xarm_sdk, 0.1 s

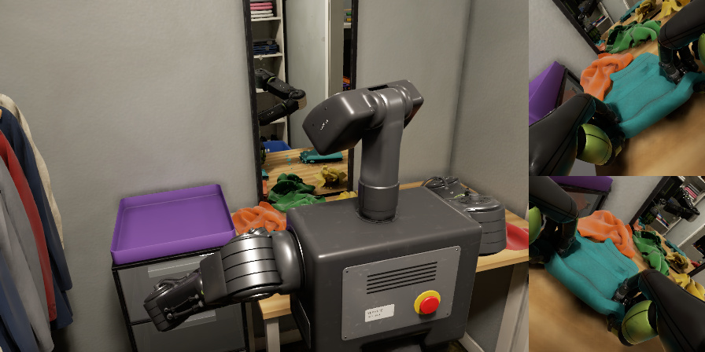R 510 -46 817, 17 7 -98, 98 7 18, 15, tips 16 37 121, 21 66 124, 4 68 124, -13 67 121, -28 68 109. L 517 94 818, 17 -8 -98, -97 14 -18, 3, tips 18 -46 119, 21 -63 124, 4 -64 123, -13 -64 122, -28 -66 109. Base. Camera -525 300 1580, 90 -18 -40, -22 -97 -6
right.set_servo_cartesian([509.8, -46.2, 816.8, 169.8, -3.1, 94.9])
right.set_gripper_position(135)
right.move_thumb(16.2, 36.9, 121.0)
right.move_index(20.9, 65.9, 123.8)
right.move_middle(4.1, 68.4, 123.8)
right.move_ring(-12.6, 66.7, 121.3)
right.move_little(-27.9, 68.3, 109.2)
left.set_servo_cartesian([516.5, 93.6, 817.9, -169.6, -3.2, -98.5])
left.set_gripper_position(24)
left.move_thumb(18.2, -45.8, 118.6)
left.move_index(20.6, -62.7, 124.0)
left.move_middle(4.1, -64.4, 123.5)
left.move_ring(-12.6, -64.2, 121.6)
left.move_little(-27.6, -66.1, 109.4)
base.move(0.0, 0.0, 0.0)

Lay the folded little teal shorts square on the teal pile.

right.set_servo_cartesian([512.3, -47.3, 814.8, 170.0, -3.0, 94.8])
right.set_gripper_position(2)
right.move_thumb(16.2, 41.8, 120.0)
right.move_index(20.2, 60.6, 122.8)
right.move_middle(4.0, 65.4, 124.0)
right.move_ring(-12.6, 63.9, 121.3)
right.move_little(-27.8, 67.0, 109.2)
left.set_servo_cartesian([518.6, 94.4, 815.9, -170.0, -3.1, -98.4])
left.set_gripper_position(0)
left.move_thumb(19.0, -59.3, 112.2)
left.move_index(20.5, -47.7, 119.5)
left.move_middle(4.1, -57.5, 122.5)
left.move_ring(-12.6, -60.2, 121.6)
left.move_little(-27.6, -62.0, 109.4)
base.move(0.0, 0.1, 0.0)
